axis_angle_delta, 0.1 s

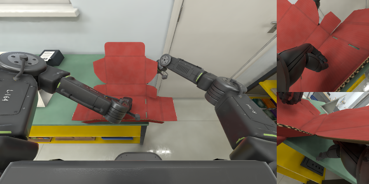R 587 -46 778, 1 10 -99, 9 99 10, 81, tips 15 24 105, 23 121 81, 4 129 86, -15 122 82, -32 104 71. L 380 50 789, 0 0 -100, -98 18 0, 4, tips 13 -29 104, 17 -44 106, 4 -45 105, -10 -46 102, -24 -47 92. Base. Head 0 54. Camera 127 0 1305, 58 0 -81, 0 -100 0

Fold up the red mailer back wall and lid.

right rotation: -0.83 -0.44 -0.33 0.1; thumb: 0.0 0.0 0.0; index: 0.0 0.2 -0.3; middle: 0.0 -0.1 0.1; ring: 0.0 0.0 0.0; little: 0.0 0.0 0.0
left position: 0.0 0.0 -0.1; rotation: 0.00 -0.66 -0.75 0.7; gripper: 0.0; thumb: 0.0 -0.5 0.0; index: 0.0 0.3 0.0; middle: 0.0 0.4 0.0; ring: 0.0 0.4 0.0; little: 0.1 0.2 0.0
base: 0.0 0.0 0.0
head: -0.1 0.0
